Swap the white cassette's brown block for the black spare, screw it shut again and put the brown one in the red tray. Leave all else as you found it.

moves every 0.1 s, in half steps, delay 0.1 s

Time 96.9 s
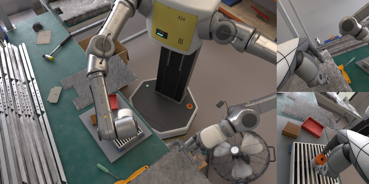C555 R488737367500600501512499599016t515528634i517572635m507548568r489546560e462667418 L549702328448585493570547554022t514476634i517422636m507453580r489457571e672659383

R495500504498604499500
R497498505498606499500e415516545
R497498505499606497500
R497498505499604497500t501512497i501489497
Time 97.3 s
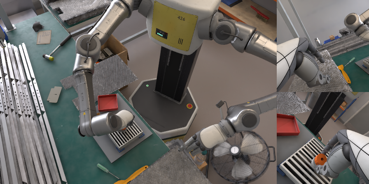C555 R488737367499600500571501571016t515528634i517572635m507549568r489547560e449670424 L549702328448585493570547554022t514476634i517422636m507453580r489457571e672659383

R497500505499604497500
R497498505499604497500
R497498505498604499500
R499500506498604499500
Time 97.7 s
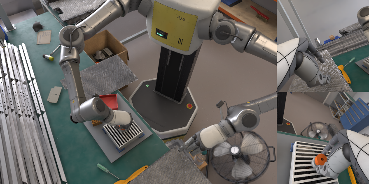C555 R488737367499600501600501503016t515528634i516573635m507549568r489547560e431670439 L549702328448585493570547554022t514476634i517422636m507453580r489457571e672659383

R499498506498582496500
R499498506498542496500
R500498504
Rt501511498
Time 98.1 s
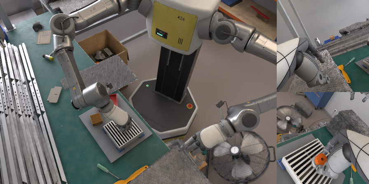C555 R488737367500600500586500449016t515529634i516573635m507549568r489547560e422664447 L549702328448585493570547554022t514476634i517422636m507453580r489457571e672659383

hold
R500498504498494499500t501506499i501494499
R500498504500486500500t500500499i500499500
R501500503500460500500t500499500i500501500
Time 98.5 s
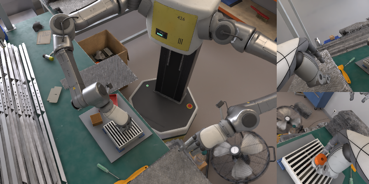C555 R487737367501600500588500453016t515529634i516574636m507549568r489547560e422665447 L549702328448585493570547554022t514476634i517422636m507453580r489457571e672659383

R502500501500422500500t500499500
R499500502500398500500t500499500i500501500
R501498503500390500500t500499500
R502496501499388502500t499498500i500502500
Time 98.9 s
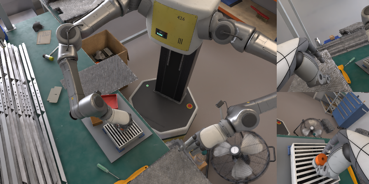C555 R488738367501600500598499517019t515527634i516576636m507549568r489547560e433672437 L549702328448585493570547554022t514476634i517422636m507453580r489457571e672659383

R502496501501388503500
R501496503501388503500i500501500m500500501
R501498503501388503500t500499500m500499505r500498505
R501496503501388503500t500499500m500498508r500497507
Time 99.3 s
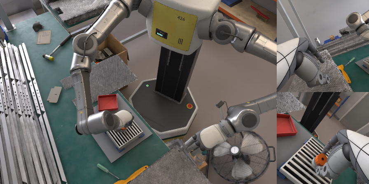C555 R488738367502600499554499584021t514525634i516577636m507548570r489546562e453670422 L549702328448585493570547554022t514476634i517422636m507453580r489457571e672659383

R501496503500390504500t500499500m500499508r500497507
R499496502500388504500m500500506r500499506
R498496503500388504500m500500502
R498496503500388504500m499500502
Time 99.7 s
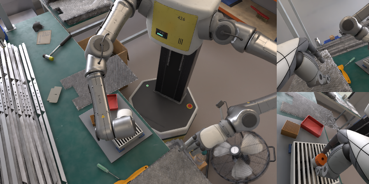C555 R488738367501600500476500597021t514524634i516577636m507547578r489543570e465663416 L549702328448585493570547554022t514476634i517422636m507453580r489457571e672659383

R499496502498388503500t500499500
R499496502499388502500m500500502e508438498
R498496503499390502500
R498496503499390502500
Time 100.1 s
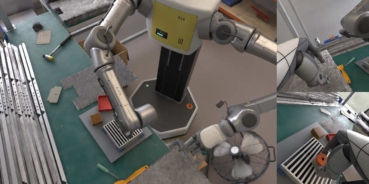C555 R488738367500600500412500548022t514524634i516577636m507547580r489543571e466650416 L549702328448585493570547554022t514476634i517422636m507453580r489457571e672659383

R499496502499390502500
R499496502499390502500r500500501
R499496502500390500500
R500496504500416500500
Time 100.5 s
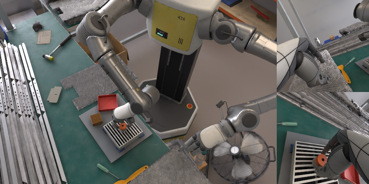C555 R488738367499600500405500468022t514523634i516577636m507547580r489543571e459638421 L549702328448585493570547554022t514476634i517422636m507453580r489457571e671659383

R500496504498460499500
R501498503498490499500
hold
hold
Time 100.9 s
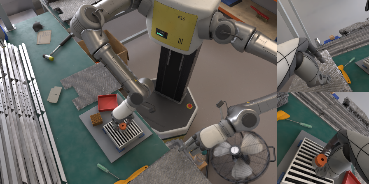C555 R488737367499600500413499452022t514523634i516577636m507547580r489543572e456636423 L549702328448585493570547554022t514476634i517422636m507453580r489457571e671659383

Rt500503501i500496500
Rt501504501i500494500
Rt501505500i500494500
Rt501506500i500497500
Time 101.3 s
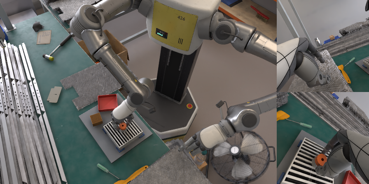C555 R488737367500600500412499452017t515527635i516574636m507547580r489543572e456636423 L549702328448585493570547554022t514476634i517422636m507453580r489457571e671659383

Rt500503499i500496499
Rt501507498i501492498m500500498r500500498
Rt501511497i502488497m500500496r500500497
Rt501512497i502487497r500500497
R499498502500524500500t501512497m500500497r500500497
R499498502500568500500t501512497m500500497r500500497
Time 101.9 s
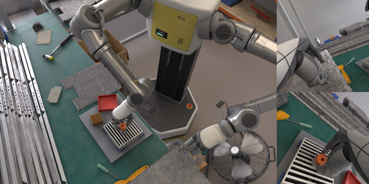C555 R488737367500600500409500458015t515528634i517572636m507547576r489543568e457636422 L549702329448585493570547554022t514476634i517422636m507453580r489457571e672659383

R499500502500602500500t501512497m500500497r500500497
R501498503500612500500t501512497i501489497m500500497r500500497
R501498503500614500500t501512497m500500497r500501497
R499498502500614500500t501512497m500500497r500501497
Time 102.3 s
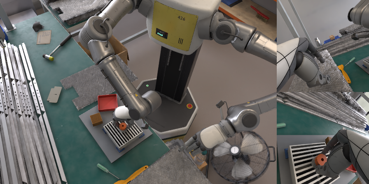C555 R488737367500600500403500524015t515528634i517572636m507547573r489544564e463644418 L549702328448585493570547554022t514476634i517422636m507453580r489457571e671659383

R499498502500614500500t501512498m500500497r500501497
R500498504500614500500t501512498m500501497r500501498
R498498503500612500500t501512498r500501499
R498500503500612500500t501512497m500501499r500502499
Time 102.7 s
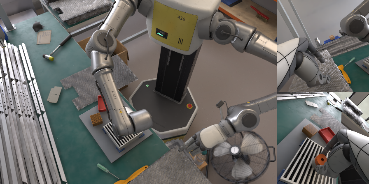C555 R488737367500600500462500593016t515528634i516572635m507548568r489545561e467661415 L549702328448585493570547554022t514476634i517422636m507453580r489457571e672659383

R498500503500612500500
R498500503498614499500t501512497
R498500503498614499500t501512497
R498500503498614499500t501511497
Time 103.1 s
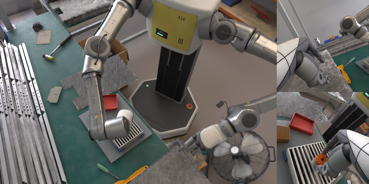C555 R488738367499600500543500590016t515528634i516573635m507548568r489547560e457669420 L549702328448585493570547554022t514476634i517422636m507453580r489457571e672659383

R498498503498614499500t501511497e407518556
R498498503499614497500t501511498
R498498503499614497500t501511498
R498498503497614498500t501512498
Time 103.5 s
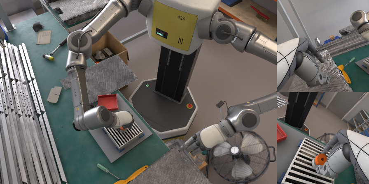C555 R488738367499600501596501529016t515528634i516572635m507548568r489547560e437672433 L549702328448585493570547554022t514476634i517422636m507453580r489457571e672659383

R498498503497590498500t501512497
R497498505498546496500t501511497
Rt501511497
Rt501511497
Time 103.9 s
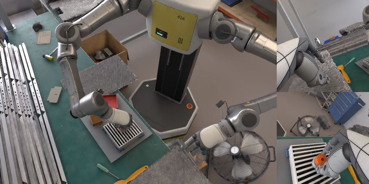C555 R488738367500600501599500488016t515528634i516572635m507548568r489547560e428671442 L549702328448585493570547554022t514476634i517422636m507453580r489457571e672659383

Rt501511498
R499498502498494499500t500506499i500494499
R499498502500486500500t500500501i500499500
R499498502500460500500t500499500i500501500
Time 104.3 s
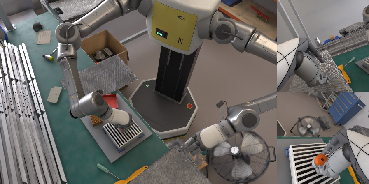C555 R488738367500600500600500493017t515528634i516573636m507548568r489547560e429671441 L549701329448585493570547554022t514476634i517422636m507453580r489457571e672659383

R499500502499424502500
R501500503500398500500t500499499i501500499
R501498503502390501500t500498500i501500500
R501496503501390503500t499497500i500502500
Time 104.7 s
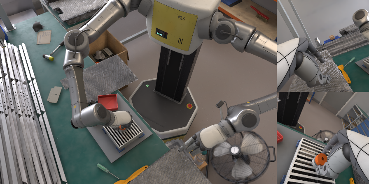C555 R487738367501600500583499555019t515526634i517575635m507548568r489547560e443672428 L549702328448585493570547554022t514476634i517422636m507453580r489457571e672659383

R502494504499388502500i500503500
R502496504501388503500
R501498503500388504500t500499500i500501500m500499504r500498504
R501498503500388504500m500499506r500499505
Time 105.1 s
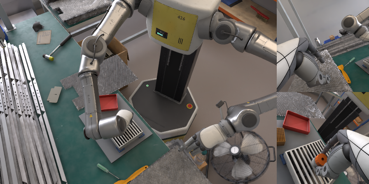C555 R488738367501600500526500596023t514524634i516578635m507548568r489547560e458669420 L549702328448585493570547554022t514476634i517422636m507453580r489457571e672659383

R500496504501390503500m500500506r500499506
R498496503501388503500m499500507r500499506
R498496503498388503500m499500506
R498496503498388503500m500500502r500499504e505438499
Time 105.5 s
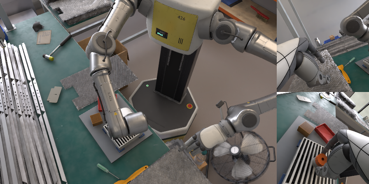C555 R488738367501600500439501579023t514524634i516578636m507547578r489544569e466657415 L549702328448585493570547554022t514476634i517422636m507453580r489457571e672659383

R498496503499390502500m500500502r500499502
R501496503502390501500
R501496503500390500500
R498498503500390500500
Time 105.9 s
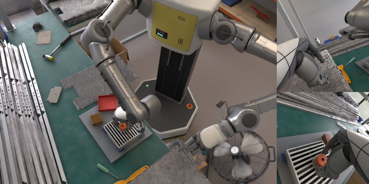C555 R488738367500600500402500519023t514524634i516579636m507547580r489543571e464647417 L549702328448585493570547554022t514476634i517422636m507453580r489457571e672659383

R498498503500392500500
R501496503498416499500
R502496504498458499500
R501498503
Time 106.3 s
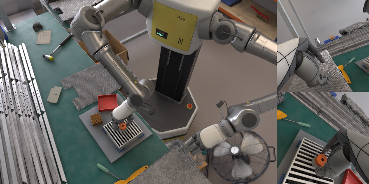C555 R488737367500600500412500452023t514524634i516579636m507547580r489543571e455636423 L549701329448585493570547554022t514476634i517422636m507453580r489457571e672659383

hold
hold
hold
hold
